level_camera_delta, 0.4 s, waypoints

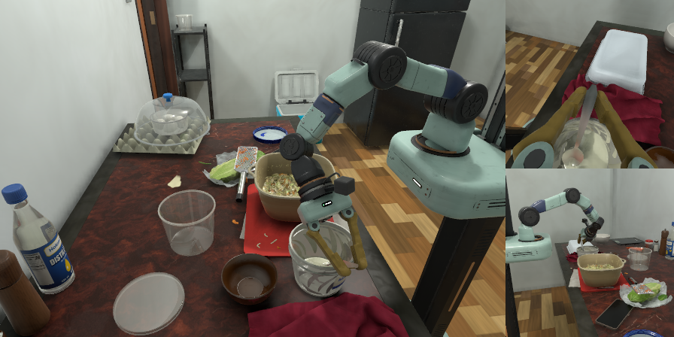R 158 405 362, 35 60 -72, -94 22 -27, 12. Camera 1281, -1 51 86, 100 1 0

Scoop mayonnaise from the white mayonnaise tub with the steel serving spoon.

R490464493500501500488
